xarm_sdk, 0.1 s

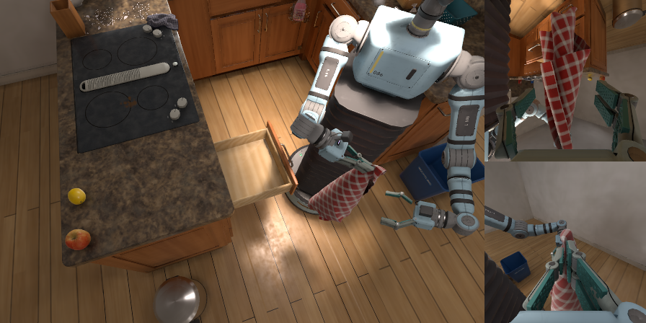R 444 22 1235, -1 95 -32, 100 -1 -5, 4. L 437 186 1022, 8 -93 -35, 100 8 0, 100. Camera 923 -159 1970, -39 -20 -90, -45 89 0
right.set_servo_cartesian([444.5, 21.8, 1235.0, -170.9, -70.9, 81.0])
right.set_gripper_position(25)
left.set_servo_cartesian([436.5, 186.0, 1021.7, -179.8, 69.7, 94.9])
left.set_gripper_position(709)

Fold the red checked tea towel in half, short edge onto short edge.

right.set_servo_cartesian([443.7, 23.8, 1253.7, -169.5, -73.6, 79.7])
right.set_gripper_position(37)
left.set_servo_cartesian([435.5, 190.7, 1022.4, -180.7, 69.2, 94.1])
